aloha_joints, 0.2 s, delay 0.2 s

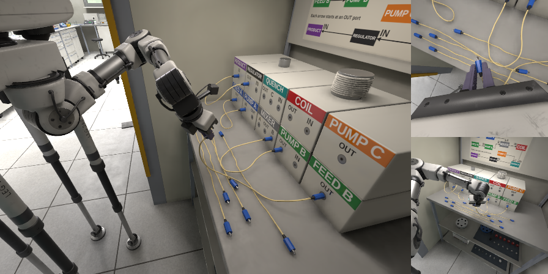R joints -72 111 83 127 -83 -98 -119, 660 139 117, 24 48 -85, 90 -44 0, 13. Torso joints 625. Base. Camera 787 -355 454, -22 80 -56, 97 26 0
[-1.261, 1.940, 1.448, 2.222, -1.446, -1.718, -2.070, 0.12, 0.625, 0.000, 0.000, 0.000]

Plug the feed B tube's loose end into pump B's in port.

[-1.152, 1.875, 1.474, 2.126, -1.321, -1.536, -1.666, 0.00, 0.625, 0.000, 0.000, 0.000]
